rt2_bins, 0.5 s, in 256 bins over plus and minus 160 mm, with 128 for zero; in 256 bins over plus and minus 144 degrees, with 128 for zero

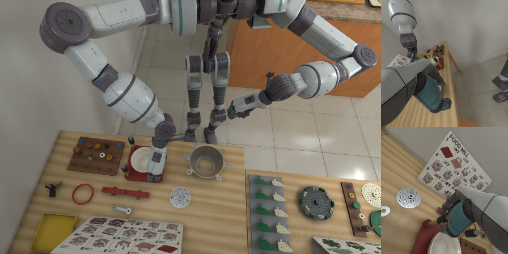R 586 -387 130, -9 -16 -98, 91 -41 -2, 23, tips 20 36 153, 34 80 154, 8 79 154. L 414 24 225, -2 -2 -100, 2 100 -2, 23, tips 21 -28 153, 22 -88 154, 9 -54 93. Base. Camera 936 -322 1113, -49 11 -87, 17 98 3

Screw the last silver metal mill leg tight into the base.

0 128 126 128 129 127 179 205 129 127 128 128 128 128 129 129 129 128 128 128 128 128 128 205 128 128 128 128 128 128 128 128 128 128 128 128
